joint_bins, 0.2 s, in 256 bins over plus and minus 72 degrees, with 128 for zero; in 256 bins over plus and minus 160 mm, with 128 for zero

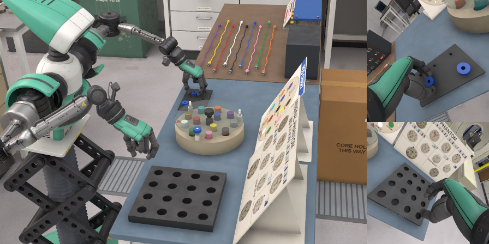R joints 103 92 -70 126 84 -80 33, 433 -342 181, 0 0 -100, 100 1 0, 31, tips 15 24 124, 23 70 125, 6 70 125, -10 40 66, -22 39 59. L joints 86 95 -84 126 67 -53 36, 453 350 19, 0 0 -100, -100 5 0, 26, tips 15 -26 124, 24 -67 125, 6 -67 125, -10 -40 66, -21 -39 59. Torso joints 231. Base. Camera 849 -1539 1039, -20 83 -52, 98 20 -5

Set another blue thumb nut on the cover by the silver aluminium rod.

128 128 128 128 128 128 128 80 128 128 128 128 128 128 128 128 128 128 128 128 128 128 128 128 128 128 128 128 128 128 52 128 126 128 128 130 128 128 129 128 128 128 128 128 128 128 128 128 128 128
